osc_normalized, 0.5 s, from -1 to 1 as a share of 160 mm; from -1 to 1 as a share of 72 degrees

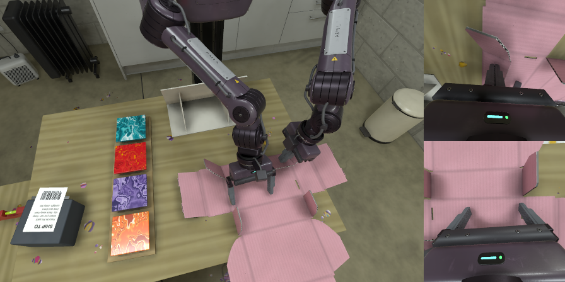R 729 -37 18, 50 3 -87, 5 -100 0, 110. L 643 95 35, 2 -25 -97, 100 4 1, 0. Base. Camera 889 -203 668, -49 12 -86, 22 97 1

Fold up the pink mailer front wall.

[0.002, 0.000, -0.002, 0.000, 0.000, 0.000, -1.00, 0.002, 0.000, -0.002, 0.000, 0.000, 0.000, 0.91, 0.000, 0.000, 0.000]
